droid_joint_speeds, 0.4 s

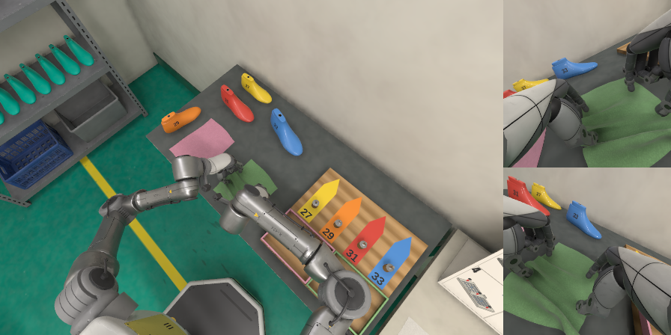R joints 82 18 -72 94 -135 85 -78, 568 156 28, 2 22 -97, 99 -11 0, 31, tips 13 18 134, 16 84 135, 7 47 80, -11 44 72. L joints 18 46 -16 128 39 -78 43, 593 271 20, 7 -23 -97, -99 10 -10, 28, tips 13 -20 134, 17 -80 135, 7 -47 81, -11 -44 72. Torso joints 603. Base. Camera 386 -86 978, 26 31 -91, 65 -76 -7

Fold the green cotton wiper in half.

[-0.01, 0.00, -0.01, 0.00, -0.01, 0.00, 0.01, 0.69, 0.000, 0.000, 0.000, 0.000, 0.000, 0.000, 0.000, 0.000, 0.000, 0.000, 0.000, 0.000, 0.00, 0.00, 0.00, 0.00, 0.00, 0.00, 0.00, 0.63, 0.000, 0.000, 0.000, 0.000, 0.000, 0.000, 0.000, 0.000, 0.000, 0.000, 0.000, 0.000, 0.000, 0.000, 0.000, 0.000]
